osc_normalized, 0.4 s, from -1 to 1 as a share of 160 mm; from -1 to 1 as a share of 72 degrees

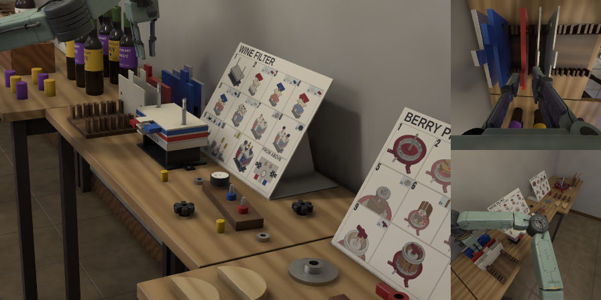R 696 191 202, 9 4 -100, -89 -45 -10, 23. Base. Camera 876 -1866 655, 3 94 -34, 100 -2 3

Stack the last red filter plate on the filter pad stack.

[0.003, 0.101, -0.095, -0.027, 0.044, 0.001, 0.61, 0.000, 0.000, 0.000]
